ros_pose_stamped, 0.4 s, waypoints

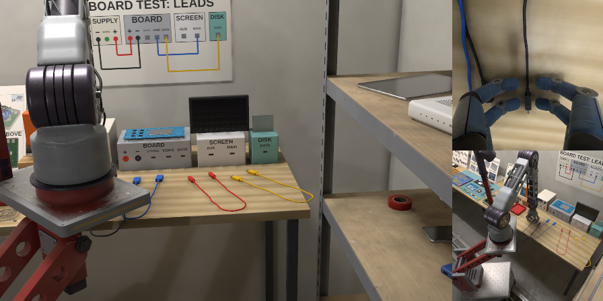R 462 331 811, 0 0 -100, -81 58 0, 23, tips 18 -19 131, 18 20 130, -18 20 130, -18 -20 130. Base. Camera -304 -957 1437, 68 66 -33, 69 -72 -3
pose: {position: {x: 0.4618, y: 0.3310, z: 0.8112}, orientation: {x: 0.457, y: -0.890, z: -0.001, w: 0.001}}
gripper: {position: 0.0228}
thumb: {thumb_x: 0.0184, thumb_y: -0.0193, thumb_z: 0.1306}
index: {index_x: 0.0184, index_y: 0.0195, index_z: 0.1303}
middle: {middle_x: -0.0184, middle_y: 0.0195, middle_z: 0.1303}
ring: {ring_x: -0.0184, ring_y: -0.0195, ring_z: 0.1303}
base: {forward: 0.0000, left: 0.0000, turn_left: 0.000}

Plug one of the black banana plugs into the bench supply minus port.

pose: {position: {x: 0.4618, y: 0.3310, z: 0.8012}, orientation: {x: 0.457, y: -0.890, z: -0.001, w: 0.000}}
gripper: {position: 0.0230}
thumb: {thumb_x: 0.0184, thumb_y: -0.0190, thumb_z: 0.1306}
index: {index_x: 0.0184, index_y: 0.0192, index_z: 0.1304}
middle: {middle_x: -0.0184, middle_y: 0.0192, middle_z: 0.1304}
ring: {ring_x: -0.0184, ring_y: -0.0192, ring_z: 0.1303}
base: {forward: -0.0001, left: 0.0001, turn_left: 0.000}
